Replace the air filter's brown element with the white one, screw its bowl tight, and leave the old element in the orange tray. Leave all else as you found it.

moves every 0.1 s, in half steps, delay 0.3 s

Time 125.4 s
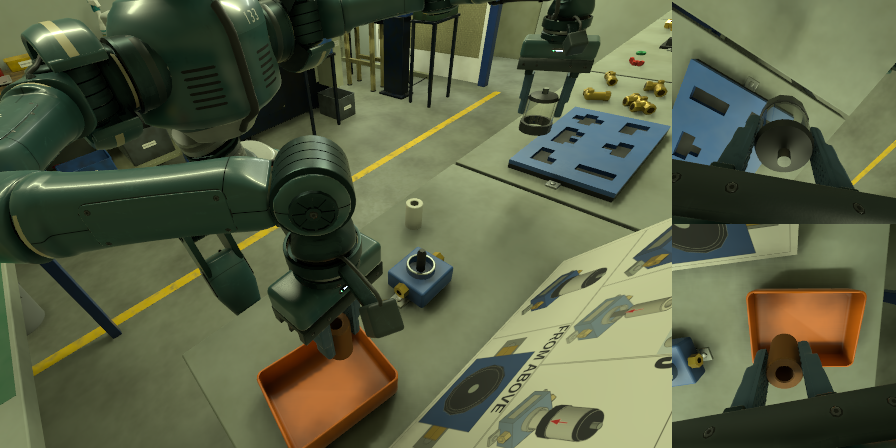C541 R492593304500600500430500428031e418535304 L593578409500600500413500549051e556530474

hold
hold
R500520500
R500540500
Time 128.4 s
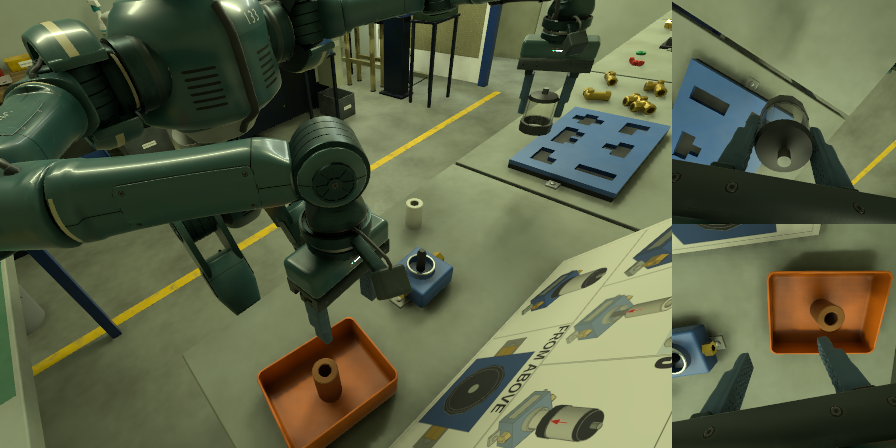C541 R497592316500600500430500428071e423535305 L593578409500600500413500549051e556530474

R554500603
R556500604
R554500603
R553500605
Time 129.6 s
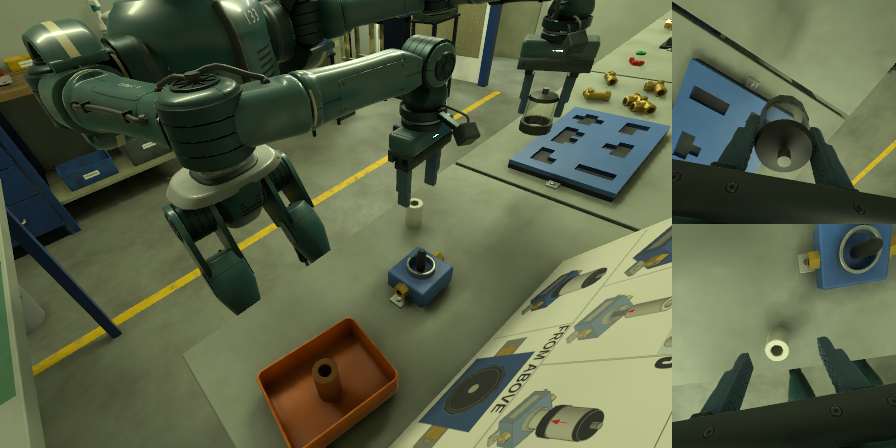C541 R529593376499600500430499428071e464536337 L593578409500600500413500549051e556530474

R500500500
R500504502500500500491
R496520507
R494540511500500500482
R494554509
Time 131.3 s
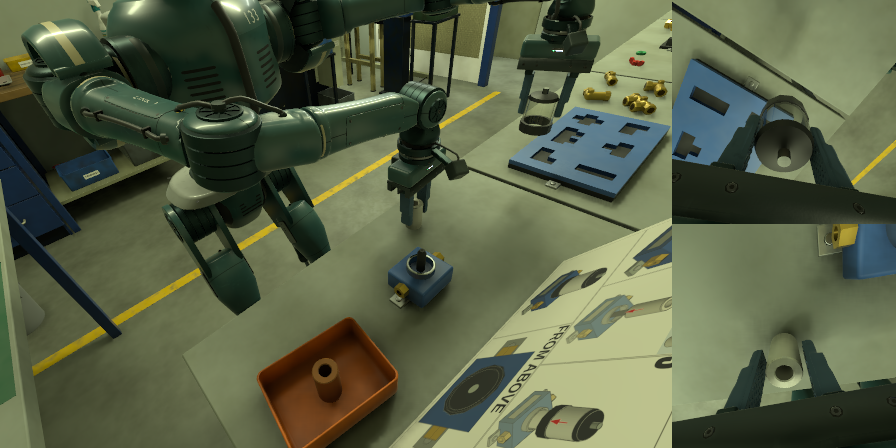C541 R529609379500600500430500428035e465544339 L593578409500600500413500549051e556530474

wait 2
R500478500
R500454498
R500428492
R498414481
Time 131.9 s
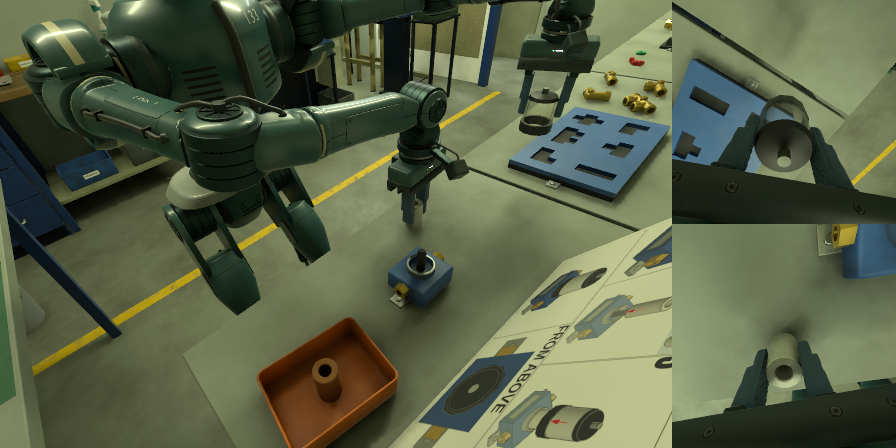C541 R529609379500600500430500428031e465544339 L593578409500600500413500549051e556530474

R495418456
R492434429
R490462410
R490484400
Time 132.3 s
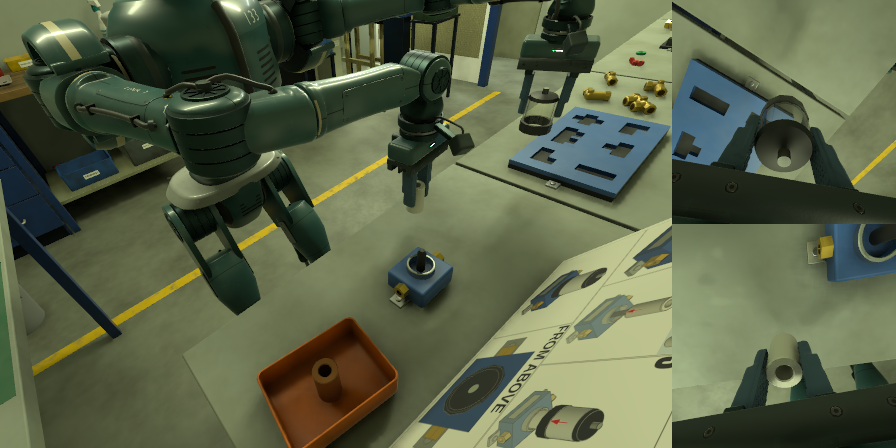C541 R528596377500600500430500428031e464537337 L593578409500600500413500549051e556530474

R492498400
R492500404
R492502423
R495502448
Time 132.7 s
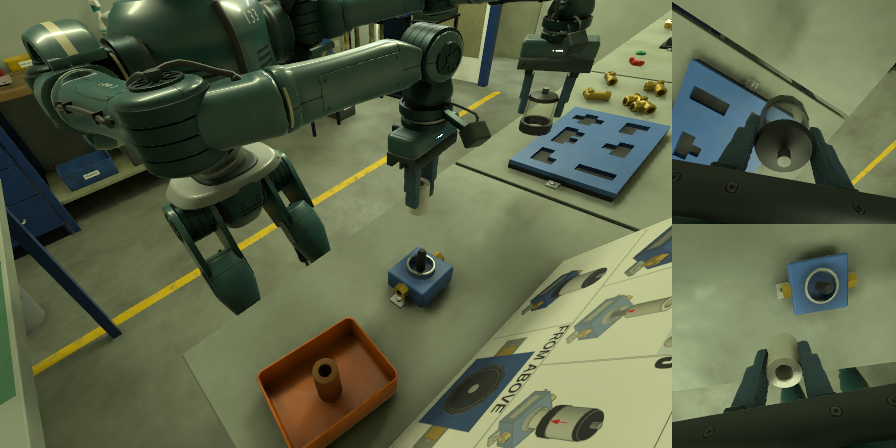C541 R527586360500600500431500428031e458533328 L593578409500600500413500549051e556530474

R499502475
hold
R500500500
hold
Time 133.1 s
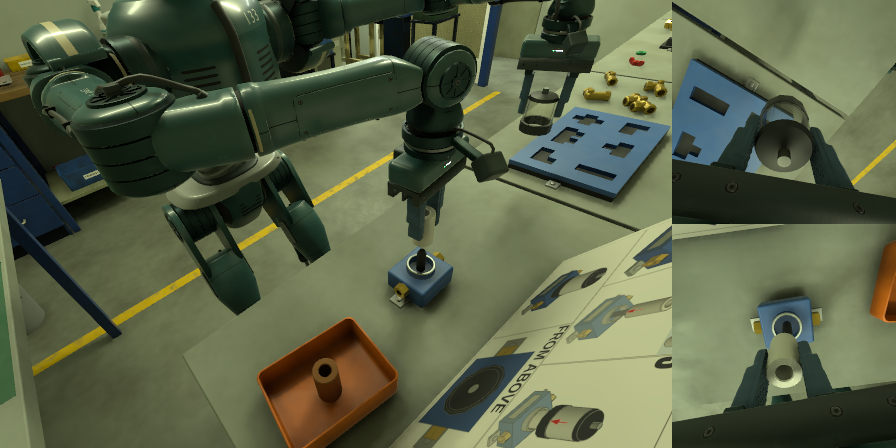C541 R525586344500600500431500428031e452533323 L593578409500600500413500549051e556530474

hold
hold
R500516500
R500534500
R500550500
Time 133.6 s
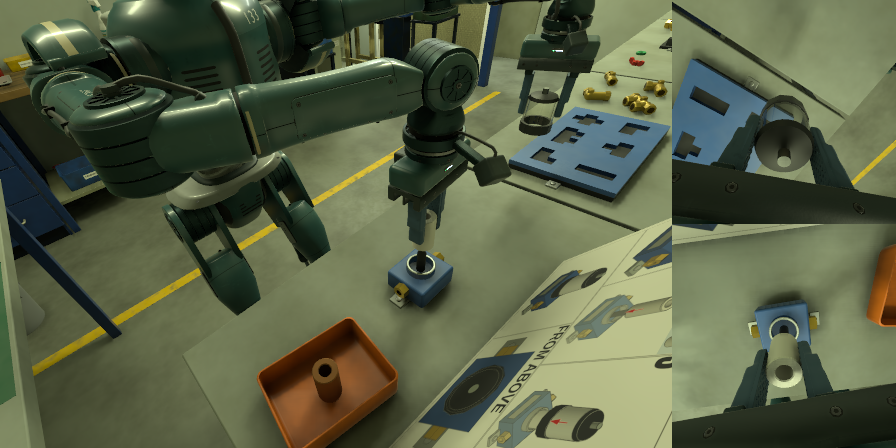C541 R525587343500600500431500428031e452533323 L593578409500600500413500549051e556530474

R500554500
R500550500
R500538500
R500520500
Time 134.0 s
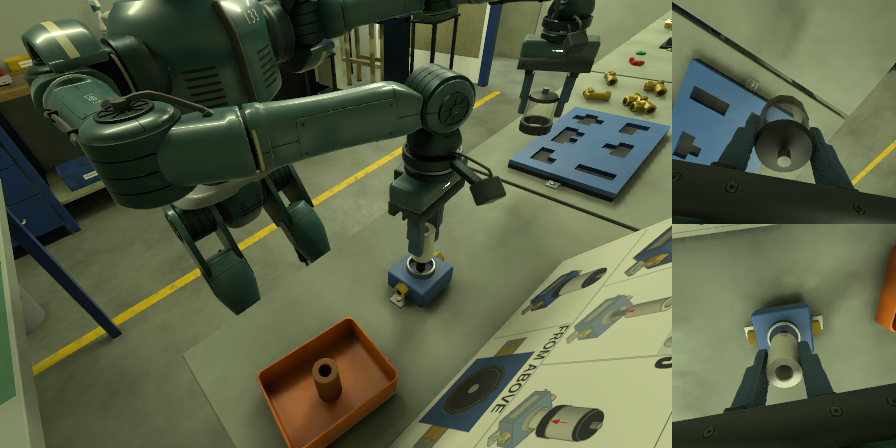C541 R525594343500600500430500428031e452536323 L593578409500600500413500549051e556530474

R500506500
hold
hold
R500504500500500500519 L483500482500502500500
R500500500 L465502462
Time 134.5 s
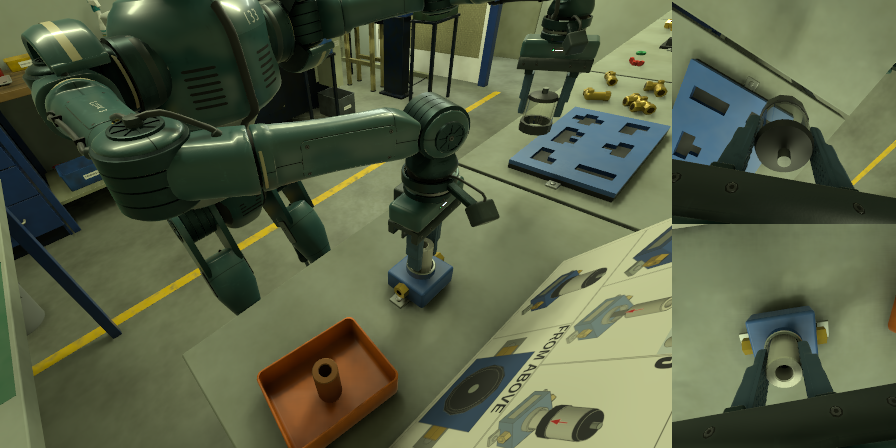C541 R525600343500600500430500428031e452540323 L593578409500600500413500549051e556530474

R500482500 L443504439500502500500
R498458500 L429504428500504500500
R495434497 L421502420
R488428489 L417502417500504500500
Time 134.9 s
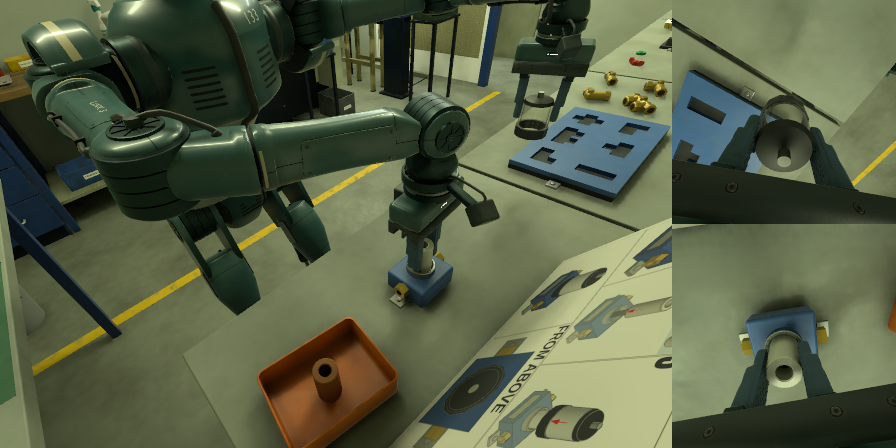C541 R525600343500600500430500428031e452540323 L588578404500600500413500550051e556530472

R470444475 L419504420500504502500e501490437
R451464459 L421506420500504502500
R434480445 L421504420500504500500
R421484436 L419504418500504500500
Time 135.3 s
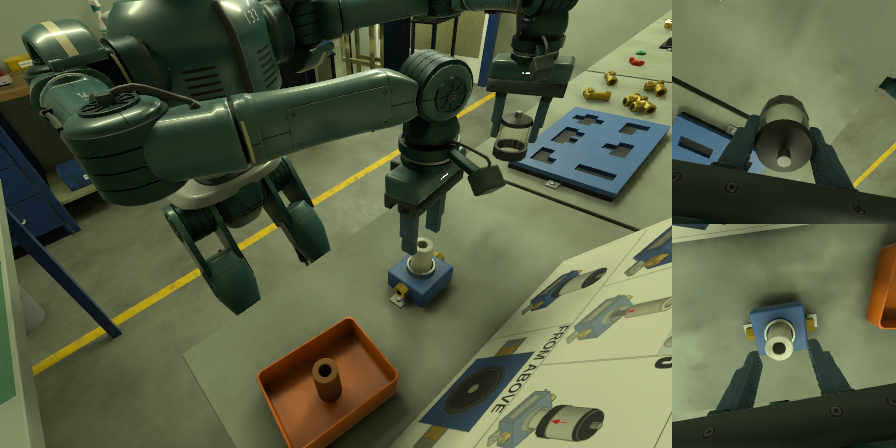C541 R523587341500600500431500428050e451534321 L571579387500600500415500552051e557530462

R416488431e416488452 L419504418500504500500
R418488434 L421504420500504500500
R420490434 L421504420498504500500
R418490432 L421504418498504500500
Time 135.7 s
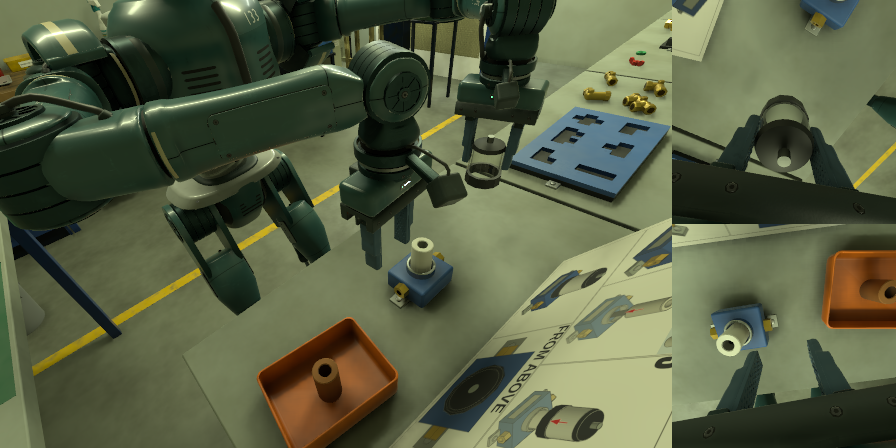C541 R508583329500600500431500428050e437532312 L554580370500600500416500555051e556529447

R418488432 L423504418500504500500
R416488433 L426504423500504500500
R418488434 L439502440
R423490437 L458502458498502500500
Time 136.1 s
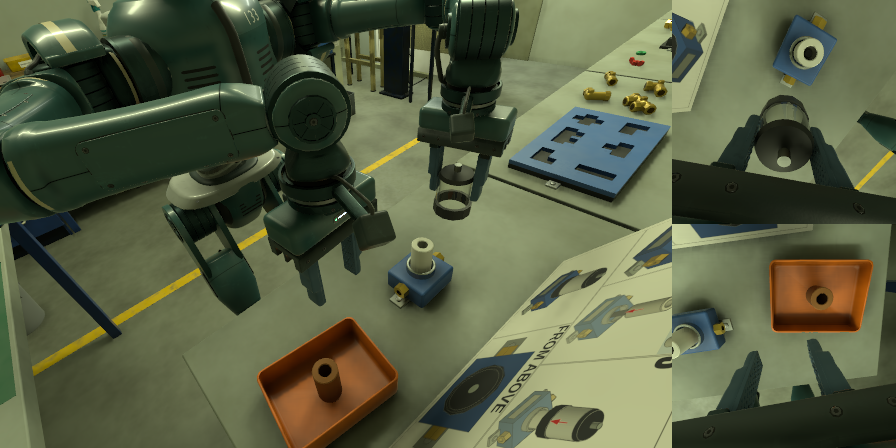C541 R491580315501600500431500428050e419530304 L537581353500600500418500557051e550529430

R441492451 L480500477
R460494467 L493500492
R479496483
hold
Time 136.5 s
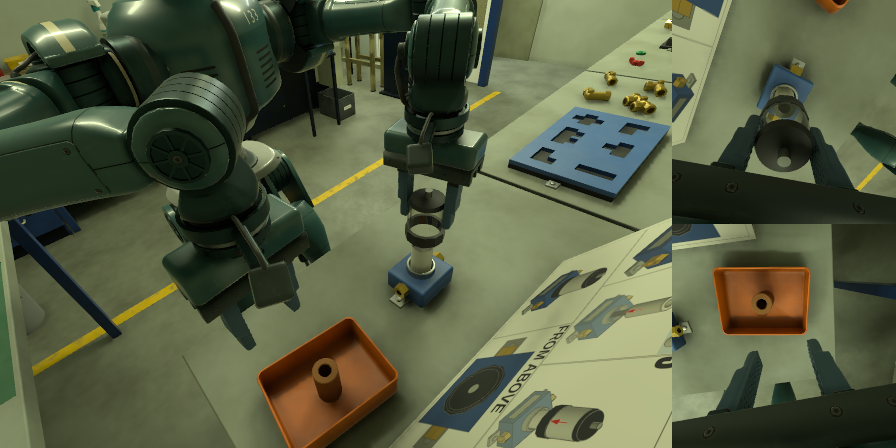C541 R474578302501600500431500428050e401531302 L526581342500600500419500559051e542529416

L502500500
hold
L502502500
L500516500
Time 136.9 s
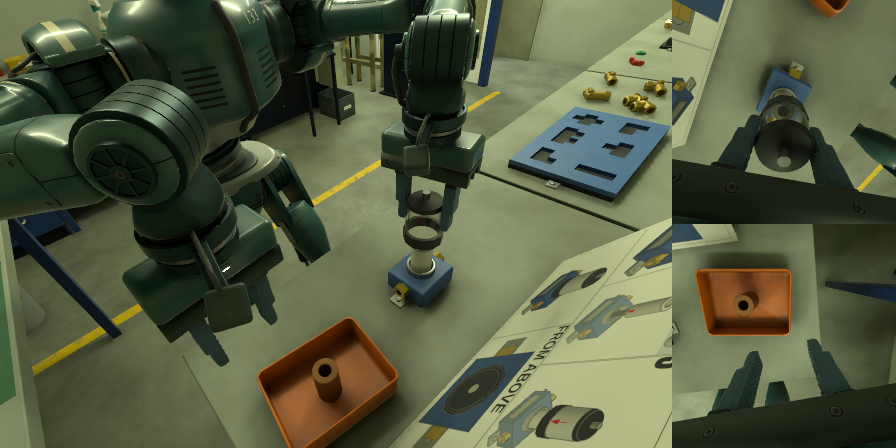C541 R471577299500600500431500428050e395531302 L525581341500600500419500559051e542529415

L500534500500498500500
L500548500500496500500
L500552500500494500500
L500548500500494500500
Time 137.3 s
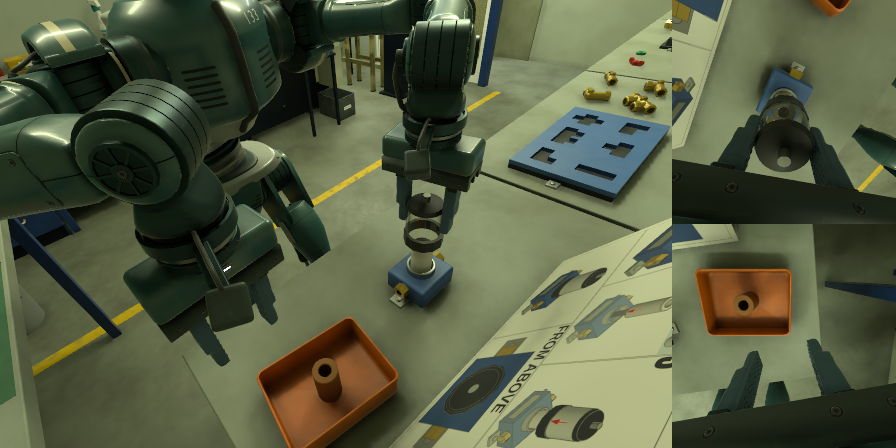C541 R471577299500600500431500428050e396531302 L526584341500600500419500559051e542530415

L500536500500496500500
L500526500
L498520500
L498512500
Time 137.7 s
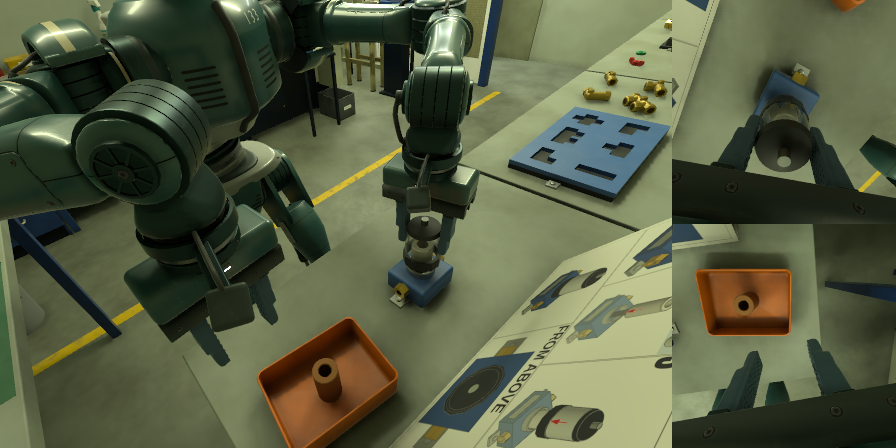C541 R471577299500600500431500428050e396531302 L526594341500600500417500556051e542535415

hold
L500504502
hold
L500504502500508500500
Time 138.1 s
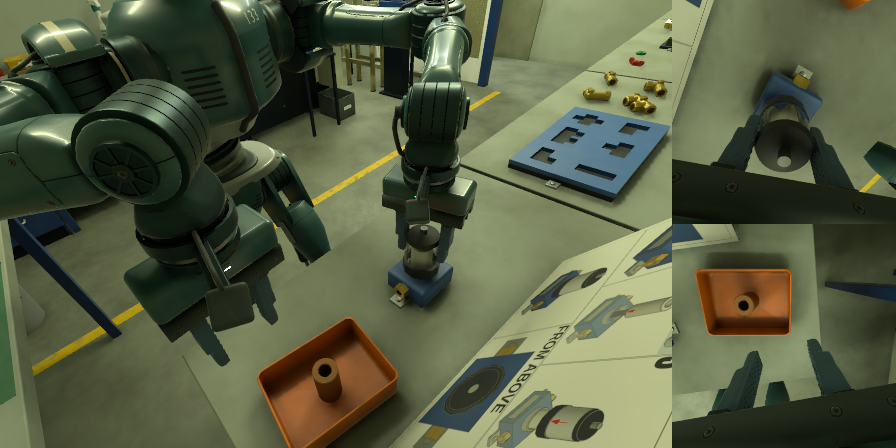C541 R471577299500600500431500428050e396531302 L526597341500600499417501555051e542537415

L500504502500546500500
R500500498 L500504500500588500500
L500504500500610500500
L500504500500614500500
L500504500500616500500
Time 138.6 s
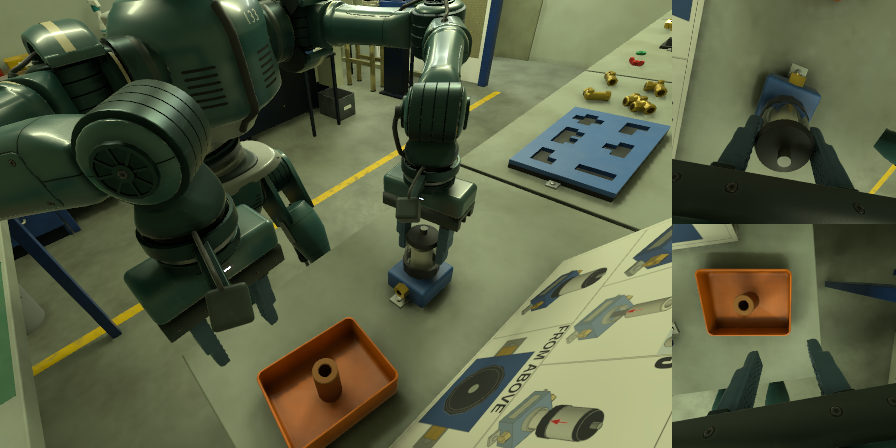C541 R471577299500600500431500428050e396531302 L526597341500600499431501572051e542537415

L500504500500618500500
L500504500500616500500
L500504500500616500500
L500504500500614500500
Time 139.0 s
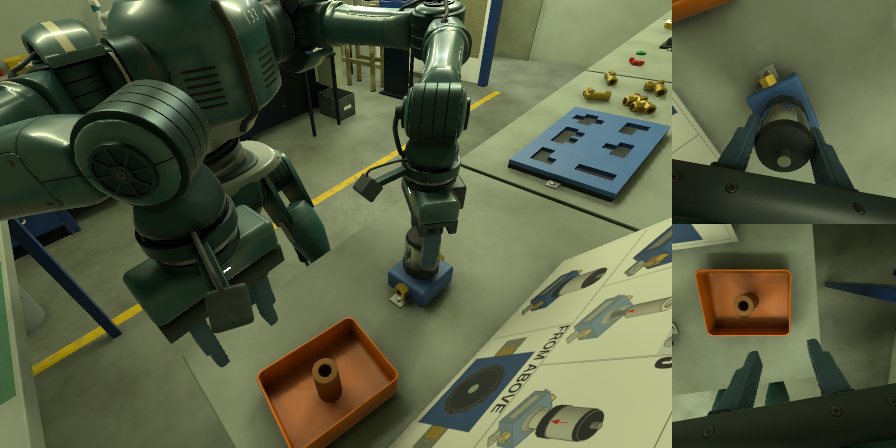C541 R471577299500600500431500428050e396531302 L526597341500600500505500600051e542537415

L500502500500616500500
L500502500500616500500
L500502500500618500500
L500502500500616500500
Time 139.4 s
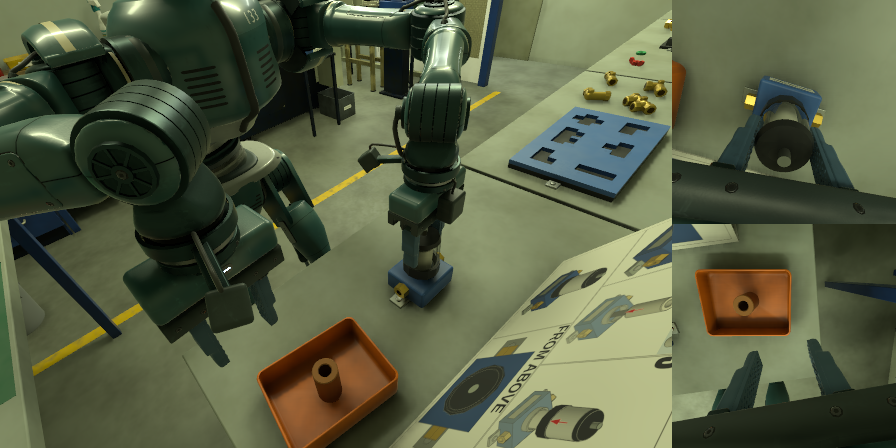C541 R471577299500600500431500428050e396531302 L526597341500600500577500564051e542537414

L500502500500614500500
L500502500500614500500
L500502500500616500500
L500502500500616502500e500496500
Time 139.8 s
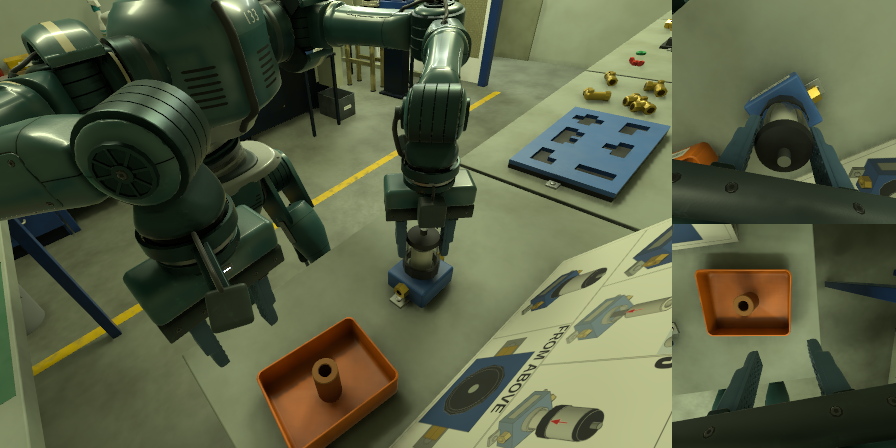C541 R471577299500600500431500428050e396531302 L525597341500600500599500485051e542538414

L500502500500614502500
L500502500500612500500
L500502500500614500500
L500502502500614500500
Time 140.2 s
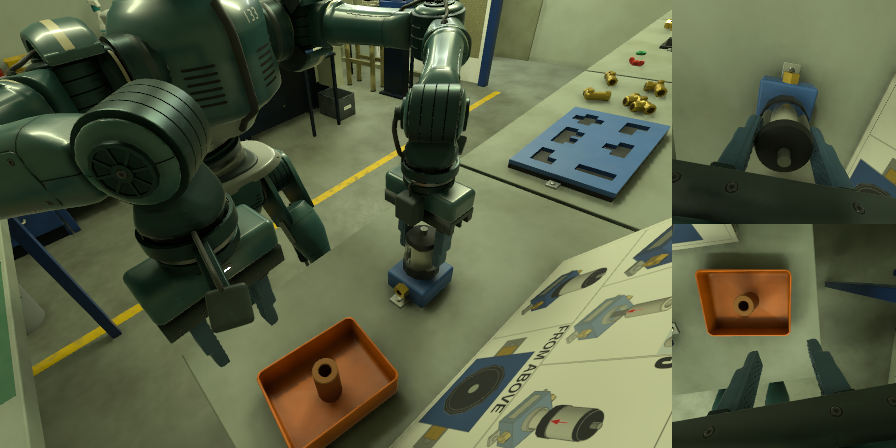C541 R471577299500600500431500428050e396530302 L525597341500600500555500416051e542537414

L500502502500614500500
L500502502500614500500
L500502502500616500500
L500502502500616500500
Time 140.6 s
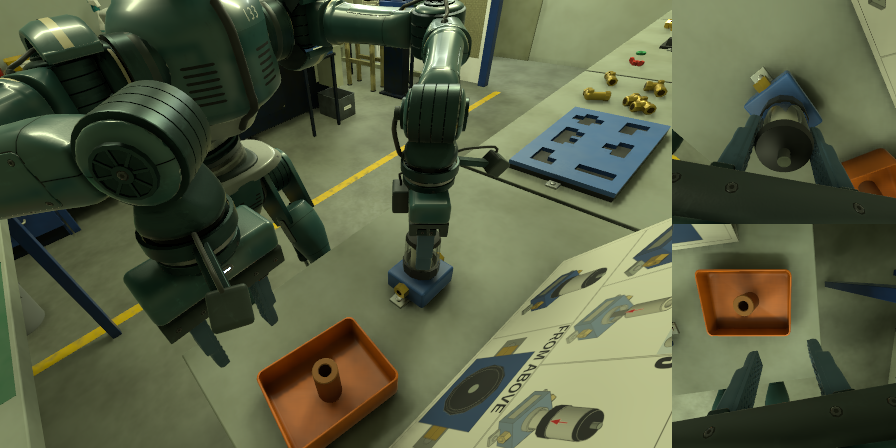C541 R471577299500600500430500428050e396530302 L525597341500600500476500403051e542537415

L500502502500614500500
L500502502500614500500
L500502502500606500510
L500502502500570500500
